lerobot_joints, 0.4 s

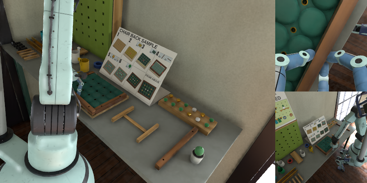R joints -48 12 132 -33 39 -88, 234 206 47, 9 -21 -97, -95 26 -14, 18, tips 0 -20 146, 13 11 144, -9 11 145. Torso joints 155. Base. Camera -320 -393 678, 73 35 -59, 50 -86 12
{"j1.pos": -47.5, "j2.pos": 12.3, "j3.pos": 131.9, "j4.pos": -33.3, "j5.pos": 38.7, "j6.pos": -88.3, "grip.pos": 13, "thumb_x.pos": 0.0, "thumb_y.pos": -20.3, "thumb_z.pos": 145.7, "index_x.pos": 12.6, "index_y.pos": 10.8, "index_z.pos": 144.0, "middle_x.pos": -8.9, "middle_y.pos": 11.2, "middle_z.pos": 144.8, "t1.pos": 155.0, "forward.pos": 0.0, "left.pos": 0.0, "turn_left.pos": 0.0}

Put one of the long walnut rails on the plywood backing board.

{"j1.pos": -47.2, "j2.pos": 12.7, "j3.pos": 131.9, "j4.pos": -33.1, "j5.pos": 38.5, "j6.pos": -88.5, "grip.pos": 20, "thumb_x.pos": 0.0, "thumb_y.pos": -26.2, "thumb_z.pos": 145.8, "index_x.pos": 17.6, "index_y.pos": 13.2, "index_z.pos": 144.4, "middle_x.pos": -13.7, "middle_y.pos": 14.0, "middle_z.pos": 145.1, "t1.pos": 154.9, "forward.pos": -0.1, "left.pos": 0.0, "turn_left.pos": 0.0}
